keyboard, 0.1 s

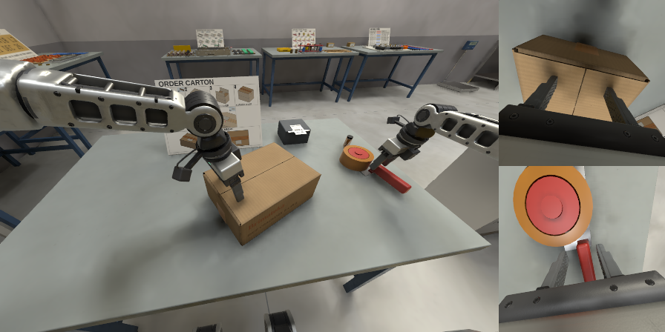R 476 400 456, -7 98 19, 94 0 34, 48. L -50 329 290, 14 99 10, -58 0 81, 80. Base. Head -8 42. Camera 452, 0 67 74, 100 0 0

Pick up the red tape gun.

R> f9 x6 L> x1
